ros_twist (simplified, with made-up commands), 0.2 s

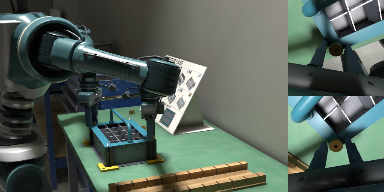R 371 -185 90, 1 0 -100, 59 81 1, 37. L 262 76 89, 0 0 -100, -74 -67 0, 37. Base. Camera -262 -1315 529, 46 86 -23, 88 -48 -3

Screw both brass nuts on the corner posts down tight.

right_twist: {linear: {x: -0.002, y: -0.001, z: -0.001}, angular: {x: 0.00, y: 0.00, z: 1.98}}
right_gripper: {position: 0.037}
left_twist: {linear: {x: 0.001, y: -0.001, z: -0.004}, angular: {x: 0.00, y: 0.00, z: 1.81}}
left_gripper: {position: 0.037}
cmd_vel: {linear: {x: 0.000, y: 0.000}, angular: {z: 0.00}}
